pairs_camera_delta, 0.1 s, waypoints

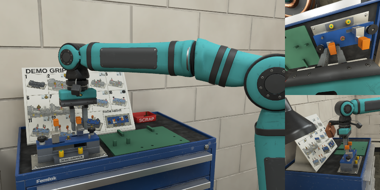R -207 102 793, 0 98 17, -90 7 -42, 25. Camera 323, 1 -98 -18

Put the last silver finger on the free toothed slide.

position x=+0 y=-47 z=-9 rotation rx=+0.3 ry=+0.0 rz=+0.1
